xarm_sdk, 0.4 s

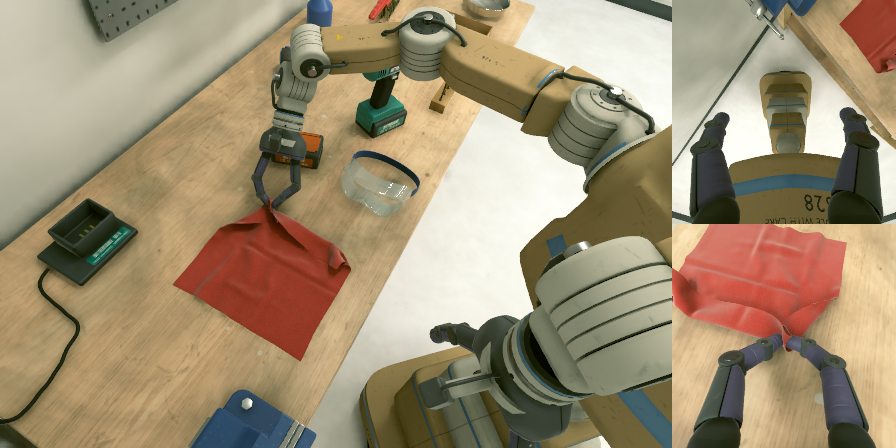R 467 -472 38, 34 57 -75, 86 -51 0, 0, tips 0 -8 145, 0 8 145. L 347 5 277, 0 0 -100, 0 -100 0, 126, tips 0 75 146, 0 -74 147. Camera 536 38 709, -22 -52 -82, -96 27 9
right.set_servo_cartesian([467.4, -471.7, 38.4, 179.9, -41.8, 59.6])
right.set_gripper_position(0)
right.move_thumb(0.0, -8.3, 144.9)
right.move_index(0.0, 8.1, 144.8)
left.set_servo_cartesian([347.1, 4.6, 276.9, -179.9, 0.1, 0.0])
left.set_gripper_position(850)
left.move_thumb(0.0, 74.6, 146.0)
left.move_index(0.0, -74.1, 146.5)

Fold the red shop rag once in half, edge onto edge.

right.set_servo_cartesian([468.5, -469.9, 38.6, 179.9, -41.8, 59.6])
right.move_thumb(0.0, -2.0, 141.9)
right.move_index(0.0, -1.0, 140.7)
left.set_servo_cartesian([347.1, 4.6, 276.9, -180.0, 0.0, 0.0])
